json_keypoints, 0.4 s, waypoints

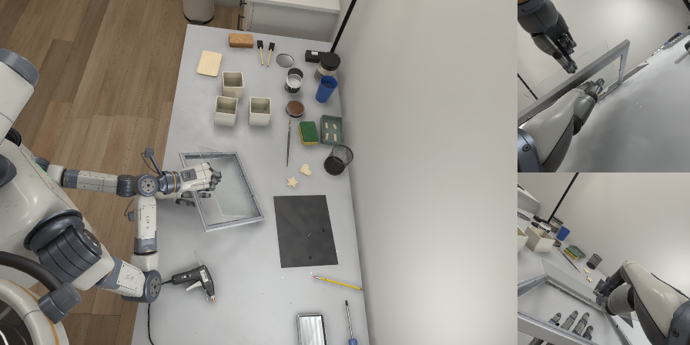R 446 -140 910, 49 -21 -85, 78 -34 53, 0, tips 15 38 124, 23 48 125, 4 49 124, -10 41 57, -22 41 52. L 382 -108 756, 46 -46 -76, -58 50 -65, 31, tips 55 -104 74, 27 -144 97, 5 -157 97, -17 -145 97, -40 -123 85. Camera 158 -465 1821, 40 24 -88, 71 -69 14
{"right": {"points": [386.8, -115.8, 1011.2, 438.1, -137.1, 904.4, 453.6, -143.9, 915.1], "thumb": [14.6, 37.8, 124.3], "index": [22.6, 48.4, 125.0], "middle": [3.5, 49.3, 123.9], "ring": [-9.7, 41.1, 57.4], "little": [-21.5, 40.8, 52.0]}, "left": {"points": [325.9, -53.1, 847.5, 366.8, -95.1, 739.7, 396.4, -120.6, 773.1], "thumb": [55.1, -103.9, 74.4], "index": [26.6, -143.6, 96.6], "middle": [4.8, -157.0, 97.4], "ring": [-17.3, -145.0, 97.3], "little": [-40.2, -123.2, 84.8]}}

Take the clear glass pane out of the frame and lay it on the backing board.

{"right": {"points": [377.6, -111.9, 1003.3, 442.6, -138.8, 905.6, 456.5, -144.9, 918.5], "thumb": [17.8, 69.4, 109.4], "index": [19.2, 34.9, 118.9], "middle": [4.6, 38.5, 117.5], "ring": [-10.6, 42.4, 55.6], "little": [-21.4, 41.4, 50.7]}, "left": {"points": [309.2, -44.1, 829.4, 327.8, -76.0, 712.6, 362.1, -103.2, 736.0], "thumb": [55.1, -104.0, 74.4], "index": [26.7, -143.4, 96.3], "middle": [3.6, -153.2, 102.8], "ring": [-17.3, -144.5, 98.1], "little": [-40.3, -123.2, 84.8]}}
